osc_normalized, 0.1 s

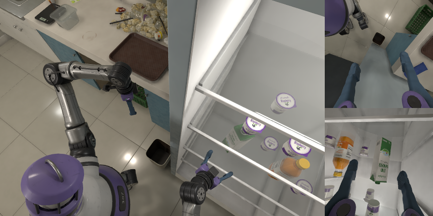R 634 31 175, 73 42 -54, -46 89 6, 100. L 315 370 250, 0 0 -100, 0 100 0, 100. Camera 402 -76 1010, 5 45 -89, 98 -20 -4

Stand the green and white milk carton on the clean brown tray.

[0.068, 0.055, -0.042, 0.040, -0.107, 0.041, -1.00, 0.000, 0.000, 0.000, 0.000, 0.000, 0.000, -1.00]
